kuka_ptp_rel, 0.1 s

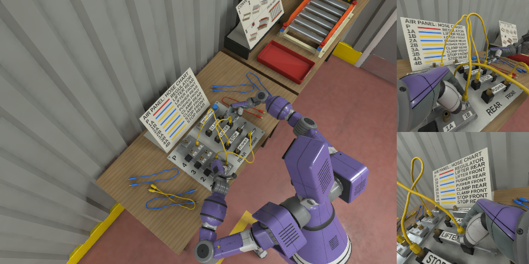R joints 91 24 -55 39 117 -61 -15, 661 -80 910, -30 73 -61, 92 39 2, 8, tips 16 30 124, 16 61 126, 7 45 62, -10 43 56. L joints 56 63 -45 129 44 -43 75, 465 112 910, 4 -63 -78, -100 -1 -4, 8, tips 15 -31 125, 15 -62 125, 6 -46 63, -10 -43 56. Torso joints 410. Base. Camera 129 499 2370, 36 -23 -90, -59 -81 -2

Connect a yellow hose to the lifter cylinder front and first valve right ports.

R: PTP_REL {A1 0.24, A2 0.44, A3 -0.02, A4 1.01, A5 -0.25, A6 0.01, A7 0.98}
R: GRIP(10.3)
R: SET_index({index_x 0.7, index_y 1.1, index_z 0.7})
R: SET_middle({middle_x 0.0, middle_y -1.0, middle_z 3.1})
R: SET_ring({ring_x 0.0, ring_y -1.1, ring_z 3.0})
L: PTP_REL {A1 0.83, A2 0.11, A3 0.30, A4 0.27, A5 1.62, A6 -0.72, A7 -0.03}
L: GRIP(12.6)
L: SET_middle({middle_x 0.0, middle_y -1.0, middle_z -1.7})
